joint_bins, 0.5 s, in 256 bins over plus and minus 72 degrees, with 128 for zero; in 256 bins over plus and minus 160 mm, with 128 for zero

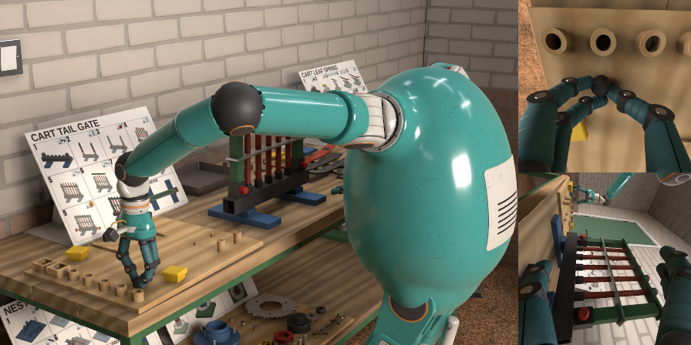R joints 68 79 -125 115 46 71 -10, 287 -174 963, 23 95 21, -23 -16 96, 126, tips 0 -75 146, 12 74 147, -12 74 147. L joints 79 101 -103 94 -75 58 5, 348 560 881, 0 0 -100, 100 2 0, 6, tips 0 12 144, 12 -20 147, -12 -3 143. Torso joints 489. Base. Camera -721 1568 1523, 58 -77 -28, -80 -60 -1

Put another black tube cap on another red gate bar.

128 128 128 128 128 128 128 255 128 128 128 128 128 128 128 128 128 130 130 130 128 128 133 128 0 128 128 128 128 130 128 128 127 129 128 128 128 128
